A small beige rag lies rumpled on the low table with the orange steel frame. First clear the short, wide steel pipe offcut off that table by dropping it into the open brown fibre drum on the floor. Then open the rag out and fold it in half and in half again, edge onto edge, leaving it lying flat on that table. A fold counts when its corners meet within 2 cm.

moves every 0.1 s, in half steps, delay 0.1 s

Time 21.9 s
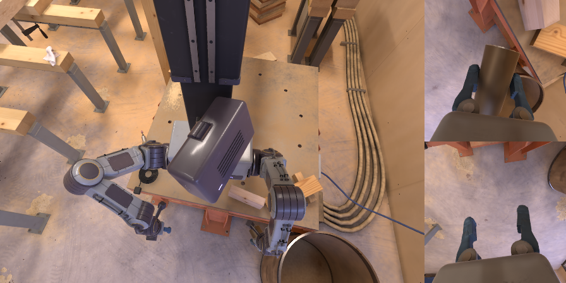C563 R446742269500600500600500493072e410649297 L552756262499599517590494543053e551645278

L568512479485496492500
L602518468479494490500
L618520464475492487500
L626520462471492485500
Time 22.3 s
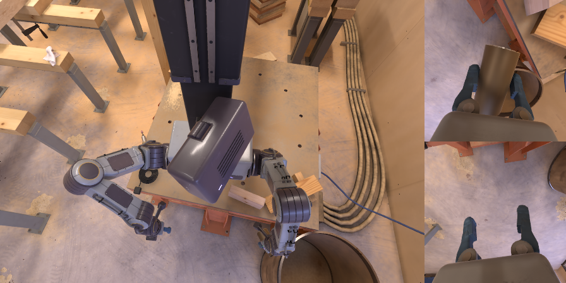C563 R446742269500600500600500493072e410649297 L566759257503600507588494546053e556647276

L631520461470492483500
L633520461470492483500
L633520461472492483500
L633520461471492485500
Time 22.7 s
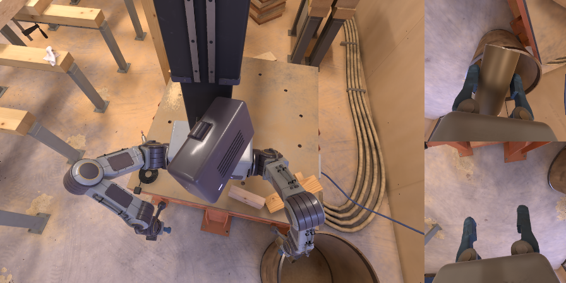C563 R446742269500600500600500493072e410649297 L588763250512599490586494551053e566652273

L631524461471492485500
L629526459471492485500
L627530458471492485500
L619534460475492485500
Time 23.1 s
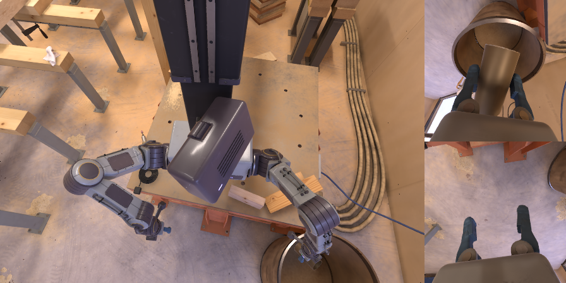C563 R446742269500600500600500493072e410649297 L610768243521595476583496556053e578660271

L606538464477494488500
L584544468483496490500
L561552472
L541572476494498497500
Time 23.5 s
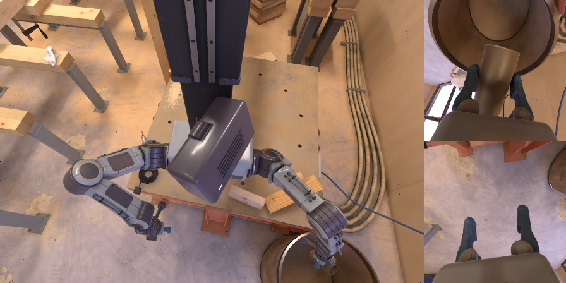C563 R446742269500600500600500493072e410649297 L625776238527591467581497559053e587671270

L526592479
L518612482
L514622483
L512628485
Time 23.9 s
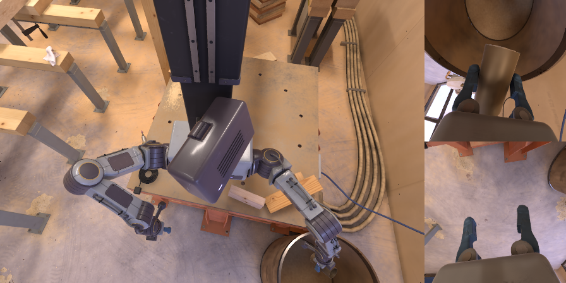C563 R446742269500600500600500493072e410649297 L629793234527590467581497559053e590690268

L510626485
L507614489
L505596490
L503562494
